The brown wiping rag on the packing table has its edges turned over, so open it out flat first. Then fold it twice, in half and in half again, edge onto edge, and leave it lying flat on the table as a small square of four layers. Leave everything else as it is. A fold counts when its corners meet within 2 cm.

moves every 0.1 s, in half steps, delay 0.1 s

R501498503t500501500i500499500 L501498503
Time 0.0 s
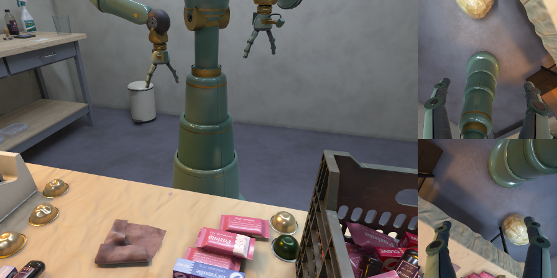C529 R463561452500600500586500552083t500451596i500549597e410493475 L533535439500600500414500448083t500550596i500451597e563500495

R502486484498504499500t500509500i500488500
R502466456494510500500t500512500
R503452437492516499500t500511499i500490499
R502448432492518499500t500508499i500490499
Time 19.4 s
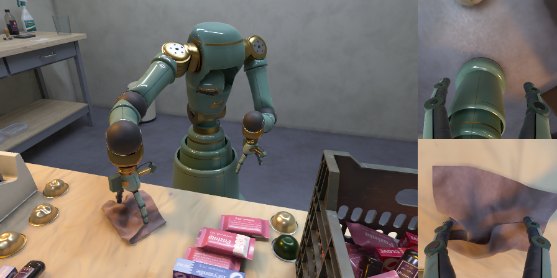C529 R458603359497600493577498436083t500452597i500548597e446569423 L533630439500600500414500448083t500550596i500451597e555608495

R521492484i500501501
R516480491
R510468497t500499500
R501460503t500498499
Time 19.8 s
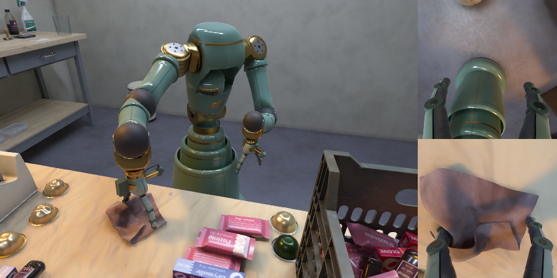C529 R462602355497600493577498436083t500453597i500550596e453566420 L533630439500600500414500448083t500550596i500451597e555608495

R497462507t500498499
R497476507
hold
R500496504
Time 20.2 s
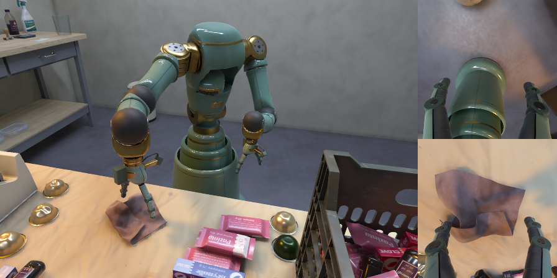C529 R462595355497600493577498436083t500451596i500549597e452563420 L533630439500600500414500448083t500550596i500451597e555608495

hold
R500498506500498500500t500503500i500494500
R496496509502482501500t500512500i500488500
R491494512504466501500t500512500i500488500
R490494515503458503500t500509501i500496501
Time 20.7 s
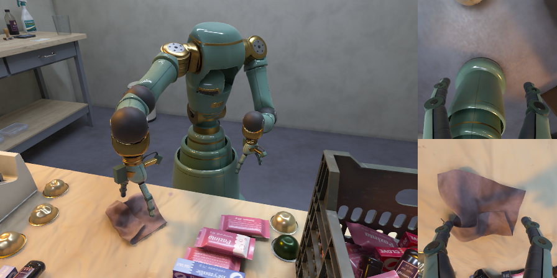C529 R462595356497600494580498440077t500455597i500543597e452563420 L533630439500600500414500448083t500550596i500451597e555608495

R492494516501456503500t500513501i500478500
R490494515502456501500t500499500i500498500
R490494515504456501500t500497499
R490494515504456501500t500497499i500503499
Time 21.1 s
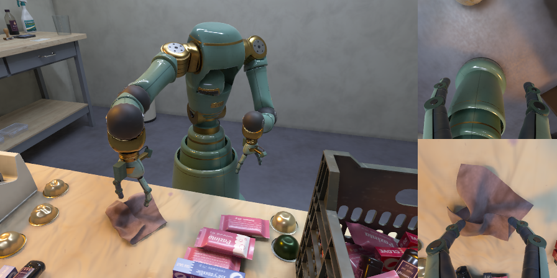C529 R460594358498600495595501468048t500468598i500528598e448564421 L533630439500600500414500448083t500550596i500451597e555608495

R490494515502458501500t500500499i500504499
R490494515502458501500
R490494515502456501500
R491494513502456501500
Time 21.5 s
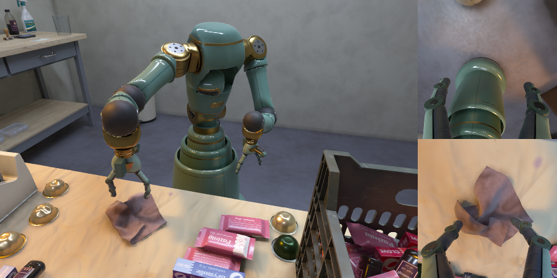C529 R457593360498600496600502499058t500465597i500534597e444564423 L533630439500600500414500448083t500550596i500451597e555608495

R491494513504456501500
R490494515504458500500
R490494515503458499500
R490494515500456500500
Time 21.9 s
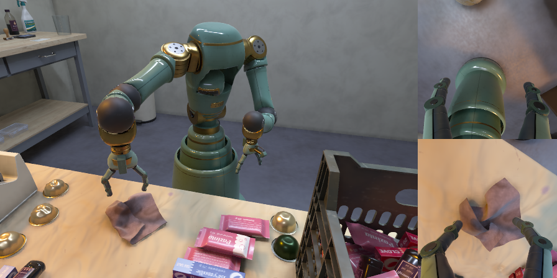C529 R455592363499600498595502531059t500465596i500535597e441564424 L533630439500600500414500448083t500550596i500451597e555608495

R490494515502456501500
R492494514503456499500
R492494514503460499500
R494496510500476500500
